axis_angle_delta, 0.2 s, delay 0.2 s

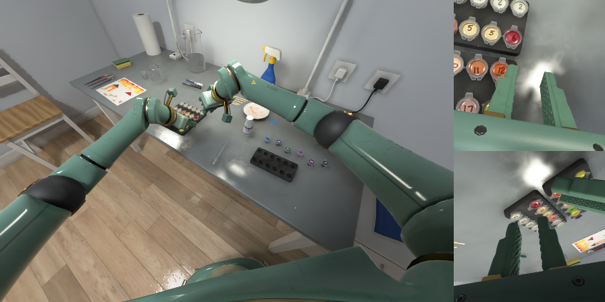R 679 -28 115, 46 36 -81, -41 90 16, 20. L 693 52 50, 47 -47 -74, -71 -71 0, 26. Camera 189 -13 501, 58 -11 -80, -18 -98 0

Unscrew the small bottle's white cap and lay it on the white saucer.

right position: -0.7 -3.3 1.8; rotation: -0.06 0.52 -0.85 17.5; gripper: 2.8
left position: -1.9 -2.0 3.6; rotation: -0.73 -0.48 -0.49 3.7; gripper: 3.4
